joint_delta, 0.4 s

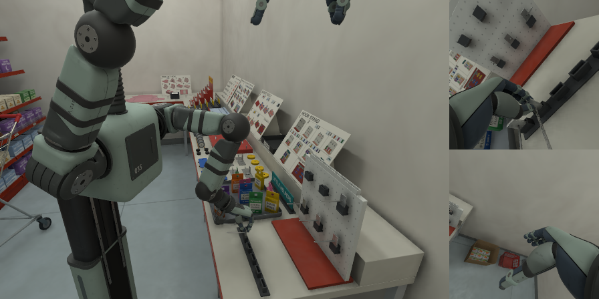R joints 155 -2 0 25 29 -93 -27, 526 -213 1554, 0 0 -100, 100 0 0, 81, tips 13 -10 103, 18 89 104, 3 89 105, -11 90 102. L joints 98 -12 21 123 69 44 78, 395 191 876, 11 6 -99, -88 -45 -13, 0, tips 12 -32 105, 20 -45 105, 5 -45 106, -9 -34 55. Torso joints 841. Base. Camera 545 -596 1523, -26 89 -38, 96 28 0

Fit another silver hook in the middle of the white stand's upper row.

R501500500502501501499500 L533503512531504490505500t502484494i498505498m499508495r500500497 B500500500
